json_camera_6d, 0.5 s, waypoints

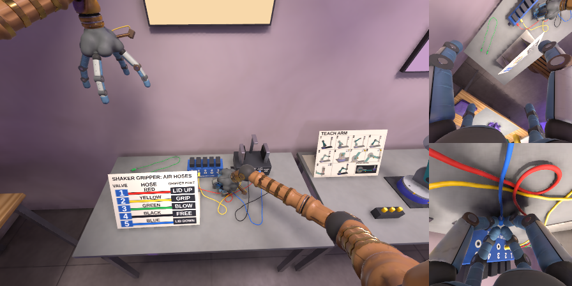R 23 248 1095, -48 37 80, -88 -11 -47, 11, tips 0 -18 177, 19 2 178, 0 13 176, -13 0 176. L -361 -220 666, 0 72 69, 100 -2 3, 195, tips 0 110 179, 110 0 179, 0 -110 179, -110 0 179. Base. Camera 963, 0 -72 -70
{"right": {"position": [0.023, 0.248, 1.095], "rotation": [0.086, 0.924, -0.373, -0.875, -0.109, -0.471], "gripper": 0.011, "thumb": [0.000, -0.018, 0.177], "index": [0.019, 0.002, 0.178], "middle": [0.000, 0.013, 0.176], "ring": [-0.013, 0.000, 0.176]}, "left": {"position": [-0.361, -0.220, 0.666], "rotation": [-0.037, -0.694, 0.719, 0.999, -0.025, 0.027], "gripper": 0.195, "thumb": [0.000, 0.110, 0.179], "index": [0.110, 0.000, 0.179], "middle": [0.000, -0.110, 0.179], "ring": [-0.110, 0.000, 0.179]}, "base": [0.000, 0.000, 0.000]}

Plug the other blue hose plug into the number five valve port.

{"right": {"position": [0.021, 0.245, 1.091], "rotation": [0.086, 0.924, -0.373, -0.875, -0.109, -0.472], "gripper": 0.015, "thumb": [0.000, -0.019, 0.177], "index": [0.017, -0.001, 0.177], "middle": [0.000, 0.015, 0.177], "ring": [-0.015, 0.000, 0.177]}, "left": {"position": [-0.361, -0.220, 0.666], "rotation": [-0.037, -0.694, 0.719, 0.999, -0.025, 0.027], "gripper": 0.195, "thumb": [0.000, 0.110, 0.179], "index": [0.110, 0.000, 0.179], "middle": [0.000, -0.110, 0.179], "ring": [-0.110, 0.000, 0.179]}, "base": [0.000, 0.000, 0.000]}
